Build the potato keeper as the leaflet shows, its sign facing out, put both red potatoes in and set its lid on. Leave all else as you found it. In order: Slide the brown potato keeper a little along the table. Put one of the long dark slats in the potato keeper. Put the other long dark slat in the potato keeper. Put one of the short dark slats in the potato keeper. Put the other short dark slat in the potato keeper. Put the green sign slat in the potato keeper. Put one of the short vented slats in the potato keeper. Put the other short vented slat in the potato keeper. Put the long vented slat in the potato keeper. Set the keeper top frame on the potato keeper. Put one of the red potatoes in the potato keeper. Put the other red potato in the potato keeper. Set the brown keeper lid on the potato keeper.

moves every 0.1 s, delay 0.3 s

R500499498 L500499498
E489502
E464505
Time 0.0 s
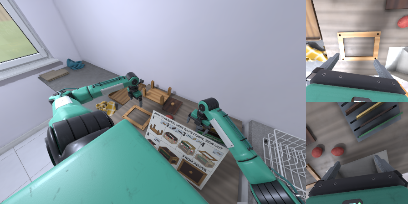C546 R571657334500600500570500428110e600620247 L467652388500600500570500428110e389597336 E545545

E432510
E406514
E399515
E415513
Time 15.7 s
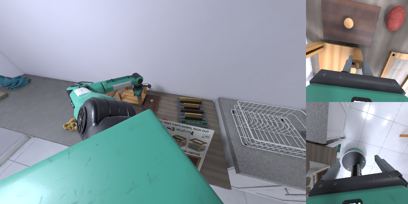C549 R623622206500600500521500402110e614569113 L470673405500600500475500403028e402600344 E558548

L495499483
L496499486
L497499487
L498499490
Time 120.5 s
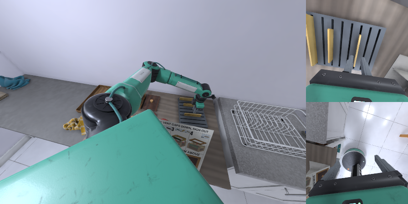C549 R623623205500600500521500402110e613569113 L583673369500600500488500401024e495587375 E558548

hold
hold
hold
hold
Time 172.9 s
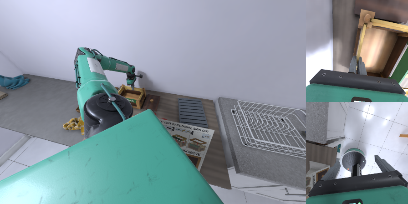C549 R623622206500600500521500402110e614569113 L452672439499600501474501403005e420565368 E558548

L499497498
hold
hold
hold
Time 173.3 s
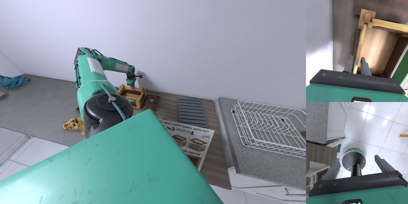C549 R623622206500600500521500402110e614569113 L452672438501600500474501403024e420565368 E558548

L500489499500500500526
L499478498
L498468495
Re500500501 L497465489e479494485
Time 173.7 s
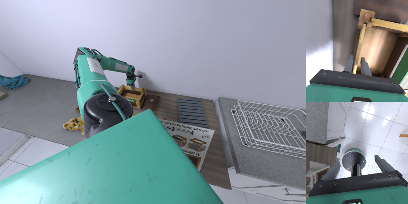C549 R623622206500600500521500402110e614569113 L452672438501600501474501403024e419564368 E558548

L496474476
L494487463
L490495455
L490498452499499500500e473489474
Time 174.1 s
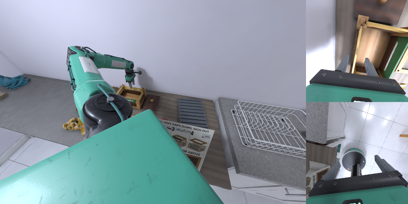C549 R623622205500600500521500402110e614569113 L451660436501600501474501403050e412561363 E558548

L490499450
L491499450
L490499450e478489473
L490499451
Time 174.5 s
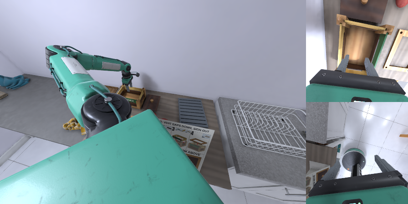C549 R623622206500600500521500402110e614569113 L447657416501600500475501403050e397555350 E558548

L490498452500499500500
L489499453
L489500455e486490474
L489503458499500500500
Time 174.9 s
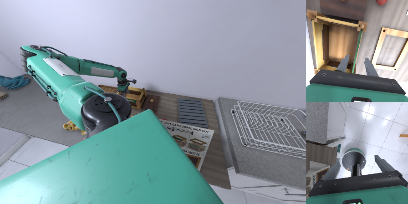C549 R623623206500600500521500402110e614569113 L443658396501600500476501403050e388551338 E558548

L491511464
L494520473
L497531484e504509510
L498539492
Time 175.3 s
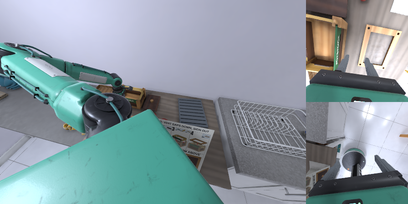C549 R623622206500600500521500402110e614569113 L439658377500600500476500403050e384546329 E558548

L499538498
L499532500e511514520
L499525499
L499518498
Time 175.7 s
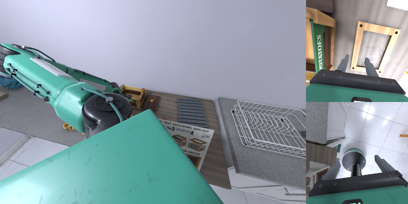C549 R624622206500600500521500402110e615569113 L438673371500600500476500403050e387550336 E558548

L499508499
hold
L499499499
hold
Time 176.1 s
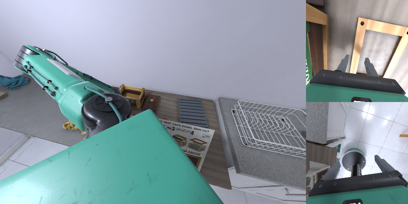C549 R623621206500600500521500402110e614569113 L437683371500600500476500403050e390553341 E558548

hold
hold
L499500499
hold
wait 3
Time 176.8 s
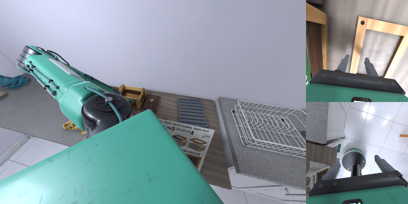C549 R623622206500600500521500402110e614569113 L437683371500600500476500403050e390553341 E558548

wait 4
L500502500
L500506500
L500510501
L501512501e510502514
L501513500501499500500
L501512500e514502516
